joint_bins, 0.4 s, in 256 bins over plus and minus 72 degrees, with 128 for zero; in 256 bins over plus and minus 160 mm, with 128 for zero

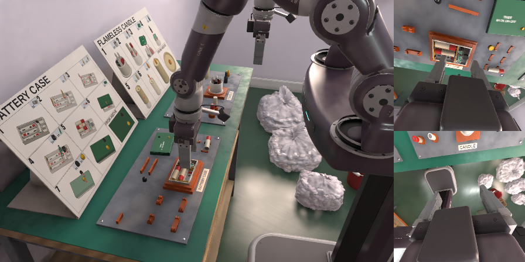R joints 29 -6 30 126 0 30 -29, 276 -308 999, 0 0 -100, 0 -100 0, 94. L joints -14 38 21 99 1 21 11, 435 95 863, 0 0 -100, -3 -100 0, 61. Torso joints 727. Camera 295 755 1418, 14 -80 -58, -98 -18 0

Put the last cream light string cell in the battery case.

128 128 128 128 128 128 128 255 108 129 128 126 132 129 152 166 128
